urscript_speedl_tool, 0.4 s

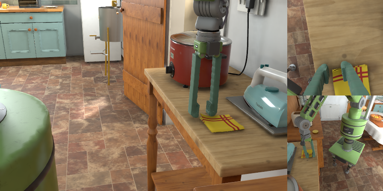R 188 377 851, 0 100 0, 98 0 20, 33. Camera 1287, 0 36 93, 100 -1 0

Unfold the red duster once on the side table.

speedl(in_tool([0.001, 0.001, 0.000, 0.00, 0.01, 0.00]), a=5)
rq_move(255)
